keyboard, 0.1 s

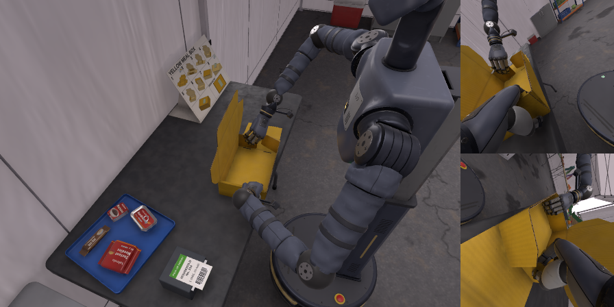R 74 957 952, -48 88 8, -16 0 -99, 0, tips 12 41 122, 17 53 125, 4 53 125, -13 52 122, -29 52 109. L 79 984 648, 8 99 9, -29 10 -95, 9, tips 13 -40 122, 20 -63 124, 4 -65 124, -12 -66 121, -28 -68 109. Base. Camera 1759, -2 73 68, 100 3 0

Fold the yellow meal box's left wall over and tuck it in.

L> r5 z2 thumb 0 2 0 index 0 -2 0 middle 0 -2 0 ring 0 -2 0 little 0 -1 0
